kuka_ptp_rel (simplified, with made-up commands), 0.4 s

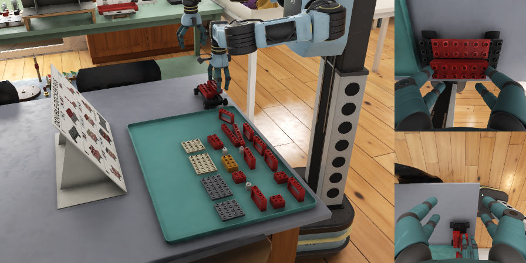R joints 65 61 -60 107 -99 101 30, 459 -283 920, 0 1 -100, -98 -21 0, 80, tips 19 -48 131, 19 48 131, -19 48 131, -19 -48 131. L joints 85 8 -101 97 -98 79 13, 375 -51 824, 1 1 -100, 21 -98 0, 84, tips 19 48 131, 19 -52 130, -19 -37 131, -19 37 131. Torso joints 652. Base. Camera 574 1417 1510, -6 -85 -52, -100 9 -3

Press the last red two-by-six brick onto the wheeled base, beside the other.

R: GRIP(80.1)
L: PTP_REL {A1 -0.43, A2 -0.38, A3 -0.28, A4 -1.15, A5 -0.25, A6 -0.39, A7 -0.66}
L: GRIP(66.7)
L: SET_thumb({thumb_x 0.0, thumb_y -25.4, thumb_z -7.1})
L: SET_index({index_x 0.0, index_y 37.2, index_z -15.0})
L: SET_middle({middle_x 0.0, middle_y 36.4, middle_z -12.3})
L: SET_ring({ring_x 0.0, ring_y -36.5, ring_z -12.3})
